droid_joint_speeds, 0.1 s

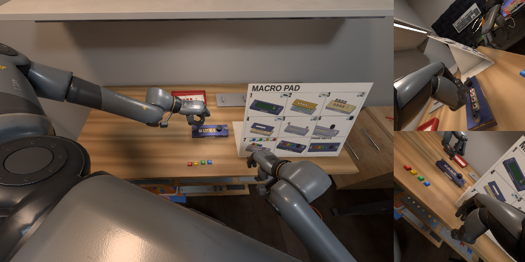R joints -5 45 -42 143 13 -75 29, 370 -100 53, -5 -3 -100, 85 52 -6, 31, tips 17 23 123, 26 71 125, 6 71 125, -13 40 67. L joints 66 85 -106 121 48 13 19, 498 149 74, 19 -36 -91, -43 80 -41, 0, tips 35 -49 87, 22 -35 118, 6 -44 75, -13 -40 67. Torso joints 634. Head 22 56. Camera 116 26 597, 52 21 -83, 37 -93 0

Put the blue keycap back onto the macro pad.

[0.00, 0.00, 0.01, -0.01, 0.01, 0.00, 0.00, 0.68, 0.000, 0.000, 0.000, 0.000, 0.000, 0.000, 0.000, 0.000, 0.000, 0.000, 0.000, 0.000, 0.18, 0.30, -0.41, -0.01, -0.43, 0.35, 0.28, 1.00, 0.000, -0.010, 0.000, -0.004, 0.025, -0.004, 0.000, 0.000, 0.000, 0.000, 0.000, 0.000, 0.000, 0.00, 0.00]
